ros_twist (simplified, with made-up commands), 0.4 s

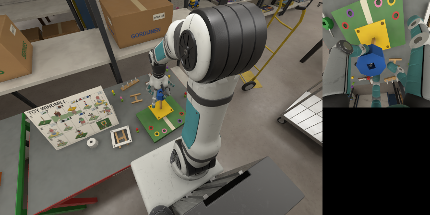R 460 -69 273, 1 -1 -100, 90 44 0, 58, tips 0 -38 146, 92 -30 144, 20 27 145, -23 32 146, -100 -32 140. Base. Camera 4 154 888, 49 -25 -83, -46 -89 0

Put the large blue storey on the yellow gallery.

twist: {linear: {x: 0.002, y: -0.002, z: -0.072}, angular: {x: 0.56, y: 0.07, z: 0.00}}
gripper: {position: 0.044}
thumb: {thumb_x: 0.000, thumb_y: -0.003, thumb_z: 0.000}
index: {index_x: 0.017, index_y: -0.006, index_z: -0.011}
middle: {middle_x: 0.000, middle_y: 0.000, middle_z: 0.000}
ring: {ring_x: 0.000, ring_y: 0.002, ring_z: 0.001}
little: {little_x: -0.009, little_y: -0.003, little_z: -0.008}
cmd_vel: {linear: {x: 0.000, y: 0.000}, angular: {z: 0.000}}
